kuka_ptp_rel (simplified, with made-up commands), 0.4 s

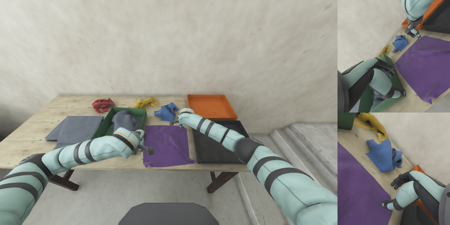R joints 57 22 -56 66 45 -72 77, 606 -78 837, 0 0 -100, 100 1 0, 42, tips 13 12 104, 18 67 105, 4 67 105. L joints 44 44 -51 136 71 -129 122, 385 121 961, 0 0 -100, -100 -1 0, 44, tips 13 -11 104, 18 -68 106, 4 -68 105. Torso joints 293. Base. Head 0 40. Camera 116 0 1429, 71 0 -70, 0 -100 0

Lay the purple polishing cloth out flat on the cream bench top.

R: PTP_REL {A1 -0.50, A2 -1.12, A3 -0.99, A4 -3.34, A5 -1.77, A6 3.67, A7 -1.08}
R: GRIP(42.2)
L: PTP_REL {A1 -0.05, A2 -0.01, A3 -0.03, A4 0.00, A5 -0.08, A6 0.03, A7 -0.01}
L: GRIP(44.5)
